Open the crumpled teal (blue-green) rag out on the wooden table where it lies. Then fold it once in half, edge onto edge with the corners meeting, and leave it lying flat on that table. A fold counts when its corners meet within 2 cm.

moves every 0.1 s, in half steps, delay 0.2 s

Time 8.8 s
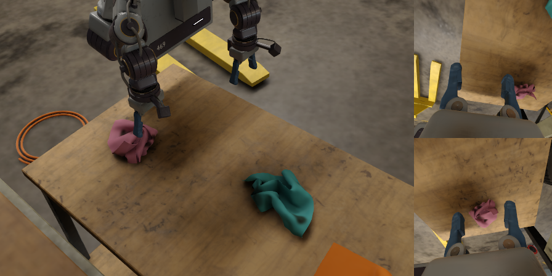C547 R460683437500600500434500425072e454592489 L519686487500600500434500425072e532604541

hold
B502500495
B506500483
B513500466
B519500450
B523499437
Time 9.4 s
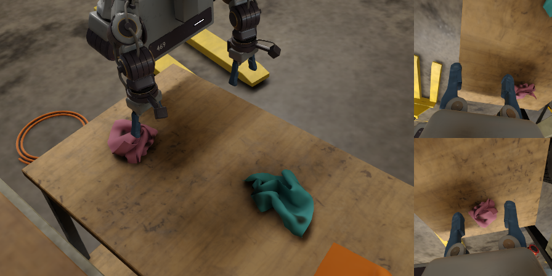C547 R457683436500600500431500428072e453592488 L518686483500600500431500428072e533604536

B525499430
B526499428
B525499432
B523499439
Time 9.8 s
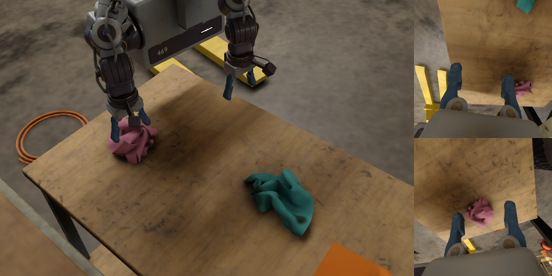C547 R443683431500600500417500444072e451592483 L513686464500600500417500444072e539604515

B518499451
B512499467
B505500485
hold
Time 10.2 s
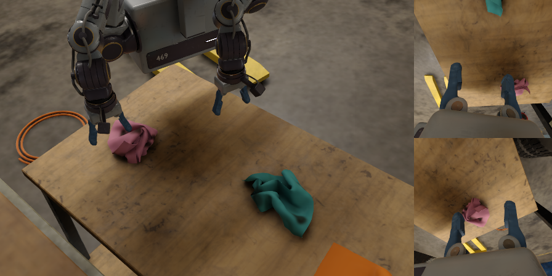C547 R435682429500600500411500454072e448592480 L508686453500600500411500455072e540604498

hold
hold
hold
hold
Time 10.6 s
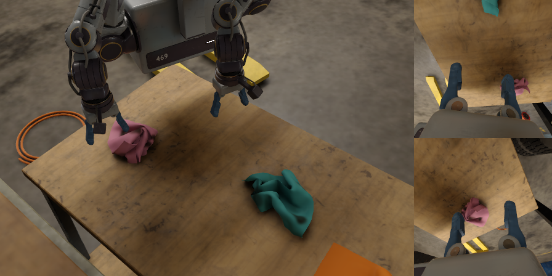C547 R434683429500600500411500455072e448592480 L508686453500600500411500455072e540604498

hold
R530510502497498499460 L513506493500516500460
R558518502497496497500 L527512486500532500500
R585526506494494496500 L540518481500544500500
R596530506494494496500e514504503 L546520479500550500500
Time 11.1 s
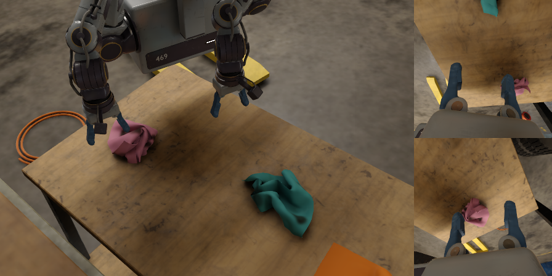C547 R437684429500600499411500454071e449593480 L509687452500600500408500461069e540605498

R598530507494494496500e506502500 L545520477500550500500
R598530507494494496500e495500491 L545520477500552500500
R598530507494494494500e490500484 L545520477500552500500
R600530507494494494500e489500474 L545522477499552498500
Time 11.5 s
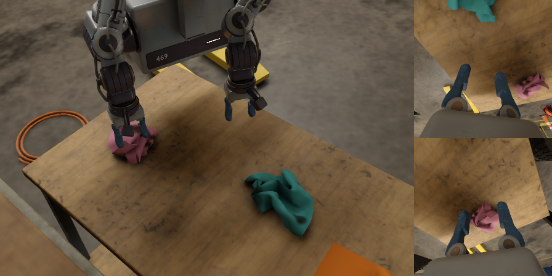C547 R452688430502600497413500452040e451593480 L516690449500600501401500486035e541606497

R600530507494494494500e490502467 L545524477497552499500
R600530507494492494500e494506460 L545524477497552499500
R600532507494492494500e498512454 L546526479500552500500
R602532506494492494500e505516449 L546528479500552500500
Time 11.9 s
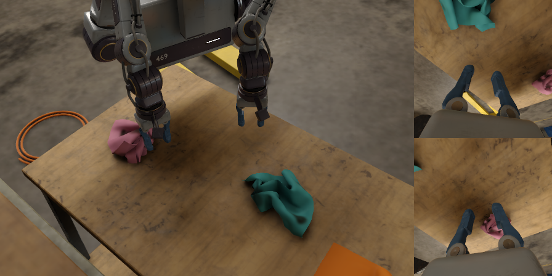C547 R467693431504600494414500449032e450594475 L523694445500600500401500515032e541607496

R600532507494494494500e517522452 L545530477500552500500
R600532507494494494500e526526454 L545530477500550500500
R600534507492494494500e534532458 L545532477499550498500
R600534507492494494500e539536461 L545534477499552498500
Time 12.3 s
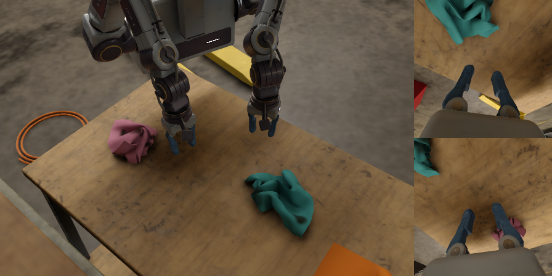C547 R482698431507599490416500446032e452597468 L530698442500600500409500542032e542609493

R600536507492494494500e544540463 L545534477497552499500
R600536507494494494500e547544464 L545536477498552501500
R600536507494494494500e550548467 L545536477500552500500
R598536507494494494500e549552470 L543536478500550500500
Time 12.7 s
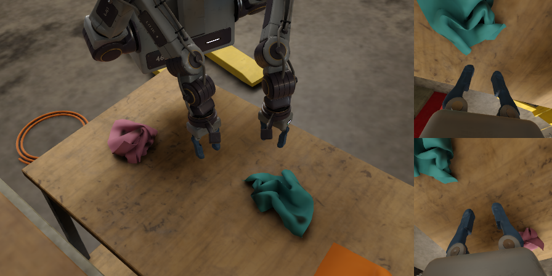C547 R498704432509599487418500443032e459603462 L537703438500600500424500565032e542613490

R587530505494494496500e542550474 L540530481500544500500
R572524504e532544476 L533524486500536500500
R546516503497496497500e519530482 L522516490499524498500
hold
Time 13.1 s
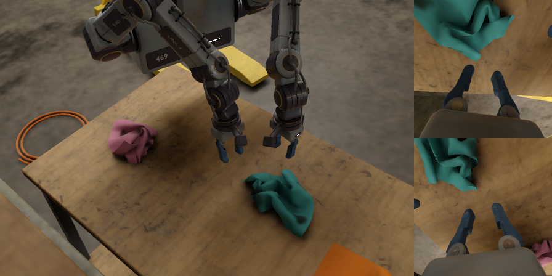C547 R512709432511598484420500440032e466610457 L543708435500600501442499582032e543617487

R509504501
hold
L500500500
hold
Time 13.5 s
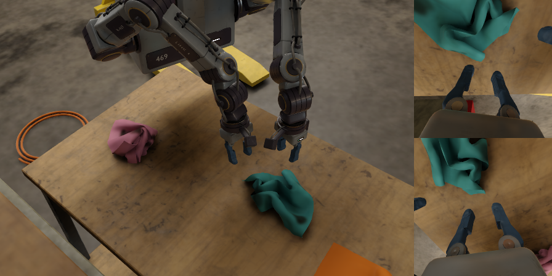C547 R515710433513598484420500440032e467612456 L545710434501600500447500585032e542618486

R501504497500502500500 L500504500
R506530492500506500500e510526480 L504530499500506500500
R513558483500512500500e521552465 L509558497500512500500
R517578477500516500500e525574453 L512580498500516500500
R517584477500518500500e528580458 L514586497498516501500
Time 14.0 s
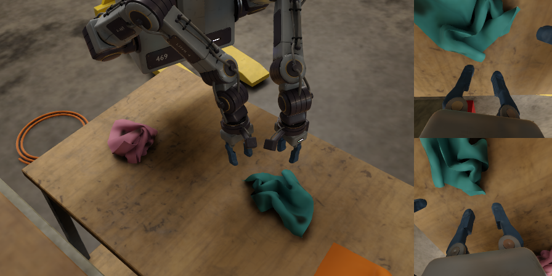C547 R515713432512598483419500441032e468615454 L545713434500600500449500586032e543620485

R514574480e525572468 L510576499498512501500
R510562486e517560475 L506564500
R507546489e510546480 L502548499500504500500
R504534494e505536483 L500536500
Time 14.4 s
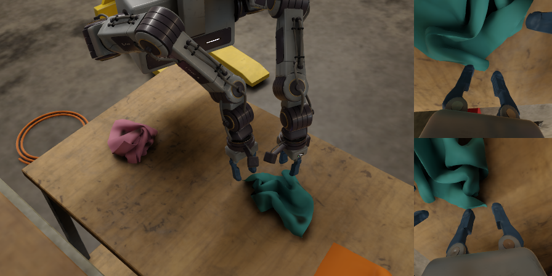C547 R518725428511598483415500448032e472627448 L547725434500600500456500590032e544629481

R503522497e502524489 L500522500
hold
hold
hold
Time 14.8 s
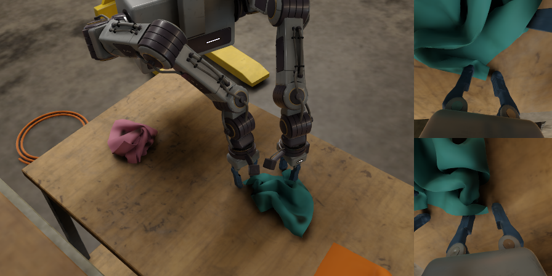C547 R519729427511598483415501448032e472631446 L547729433500600500456500590031e544631480

hold
R498506501499502503468 L501506502500500500469
R498504501 L501504502
hold
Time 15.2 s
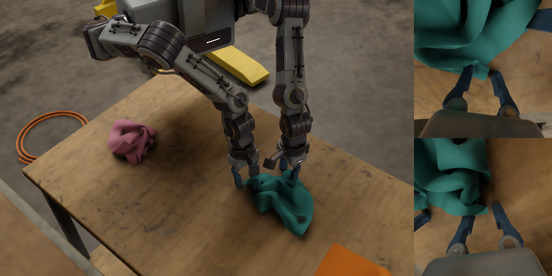C547 R519729427512598483415501448032e472631445 L547729433500600499456501590031e544631480

L498504505503500501500
hold
L496502501
hold
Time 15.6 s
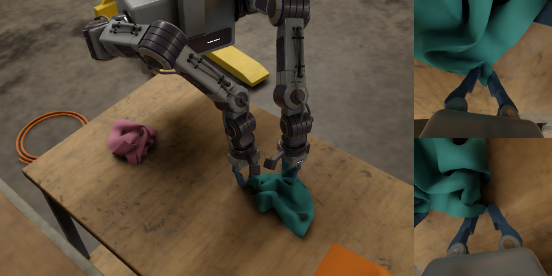C547 R519729427511598482414500449009e472631446 L547729434500600499456501590002e544631480

hold
hold
hold
hold
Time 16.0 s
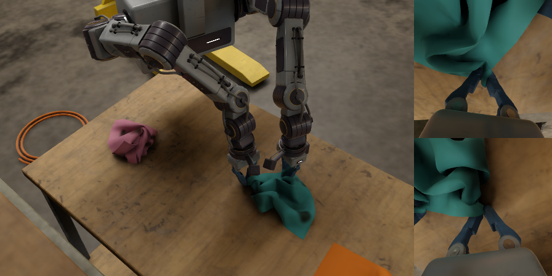C547 R518729427510598482414500449001e472631446 L547729433500600500456500590001e544632480

hold
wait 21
R497480497503486503500 L502480499
R495460493507472508500 L503460497
R495442491510460511500 L504440494
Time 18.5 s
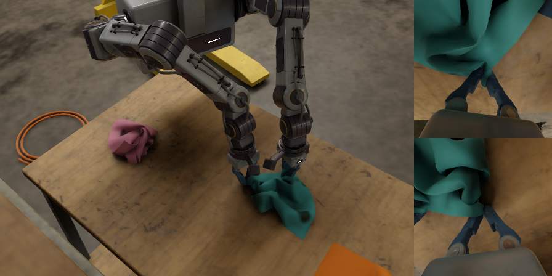C547 R518729427510598483415500448001e472631446 L547729434500600500456500590001e544631480

R496434489513456512500 L504434492
R494432489513454512500 L504432494
R493430488514454514500 L504430494500498500500
R493428486514454514500 L504428492
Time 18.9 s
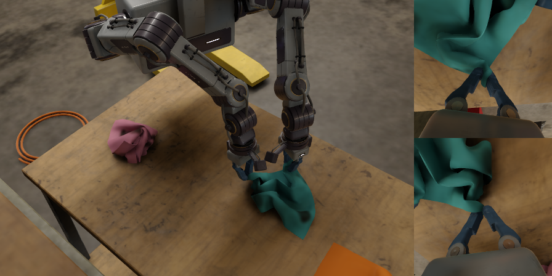C547 R517720426507599490428499430001e470625447 L547719433500600500456500590001e543625482

R491426482514454514500 L506426492
R491426480510454511500 L505428490
R490428478507452508500 L507430489
R491430476504452505500 L507430489
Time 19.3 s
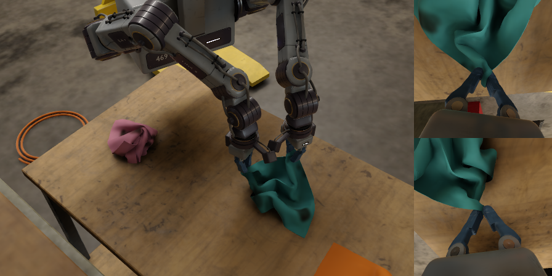C547 R516708423502600498448500415001e468620449 L548708431500600499456501590001e543619486

R491430474501450504500 L509430488
R490430472501450502500 L509430488
R490430472500450500500 L509430488
R489430470500450500500 L508430487
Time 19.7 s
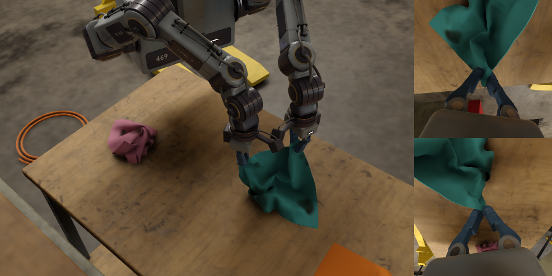C547 R515697419500600500472500404001e466615452 L549697430500600500456501590001e541615488

R489430468500452500500 L508430487
R489434468500452500500 L508434487
R490436465500452500500 L509436488
R487430458500450500500 L510430486500498500500
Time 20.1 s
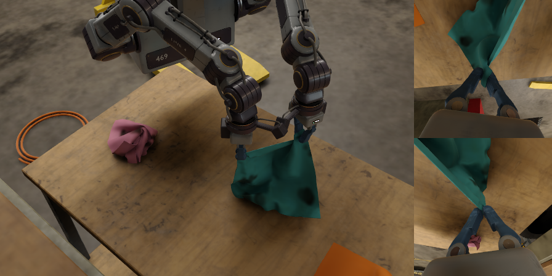C547 R513686415500600500498500400001e464611454 L550686428500600499456501590001e540612490

R484422450500450500500 L513422483
R483418440500450500500 L513418478
R481420435498452501500 L513422478
R483434440498458501500 L512434481
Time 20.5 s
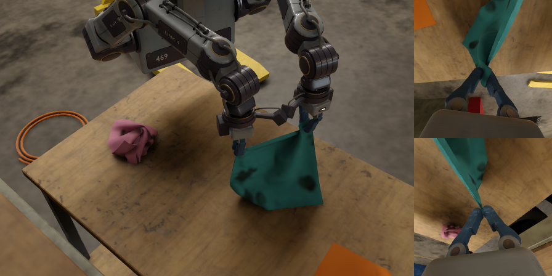C547 R511675408501600500524500403001e463610454 L552675425500600499455501589001e539611491

R484448450499466503500 L509448484
R490468467501478502500 L507466489
hold
hold
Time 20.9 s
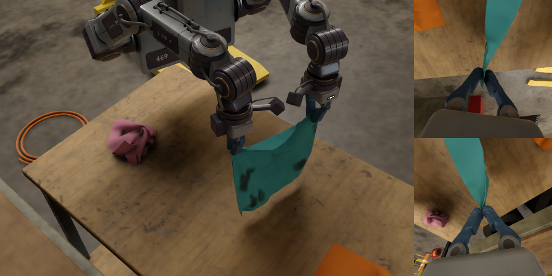C547 R508666399500600500543500410001e463613451 L554665422500600500455501589001e538613489

R500500500500498500500
R500500500
hold
hold
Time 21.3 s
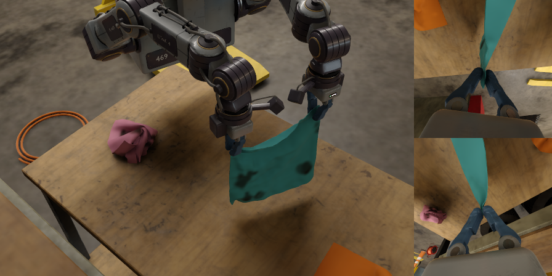C547 R508665399500600500546500411001e463614450 L554665422500600500455501589001e538613489

hold
hold
hold
hold
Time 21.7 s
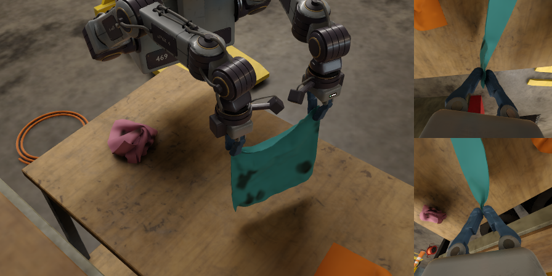C547 R508665399500600500546500411001e463614450 L554665422500600500455501589001e538613489

hold
hold
hold
hold
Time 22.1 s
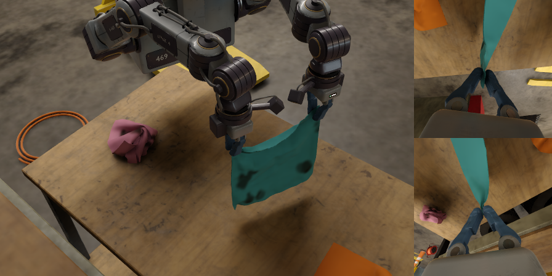C547 R508665399500600500545500411001e463614450 L554665422500600500455501589001e538613489

hold
hold
hold
hold
hold
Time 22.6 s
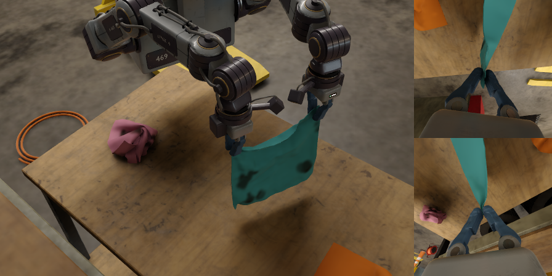C547 R508665399500600500545500411001e463614450 L554665422500600500455501589001e538613489

hold
hold
hold
hold
